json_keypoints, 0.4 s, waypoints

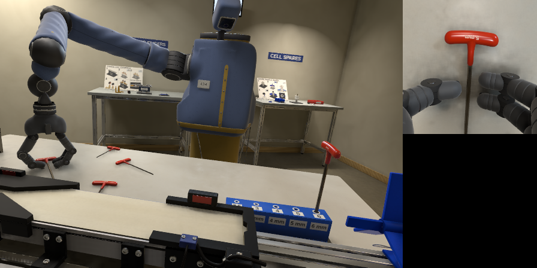R 756 -430 744, 0 0 -100, -76 66 0, 20, tips 0 -22 159, 15 20 160, -15 21 160. Base. Camera 1396 182 1087, -95 -17 -25, -20 98 8
{"arm": {"points": [755.8, -430.2, 864.3, 771.0, -443.3, 744.3, 740.5, -416.9, 744.3], "thumb": [0.0, -22.4, 158.7], "index": [15.2, 20.3, 160.1], "middle": [-15.2, 20.7, 160.3]}, "base": [0.0, 0.0, 0.000]}

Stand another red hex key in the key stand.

{"arm": {"points": [755.0, -430.0, 862.3, 770.4, -442.9, 742.3, 740.0, -416.5, 742.3], "thumb": [0.0, -22.3, 158.7], "index": [15.2, 20.1, 160.0], "middle": [-15.2, 20.8, 160.2]}, "base": [-0.1, 0.2, 0.000]}
